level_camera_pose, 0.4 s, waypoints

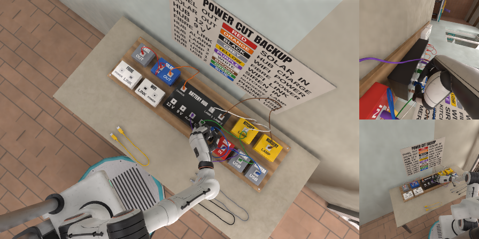R 152 1177 134, 59 43 68, -76 1 65, 1, tips 25 49 155, 26 80 157, 9 64 89, -14 61 80, -31 59 72. Base. Camera 1277, 0 99 15, 100 0 0
R538794283559543568424501565001t500500500i500500500m500500500r500500500l500500500 B500500500

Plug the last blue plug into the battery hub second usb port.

R538796283561544566427500568000t502511495i502490495r499500500l501500501
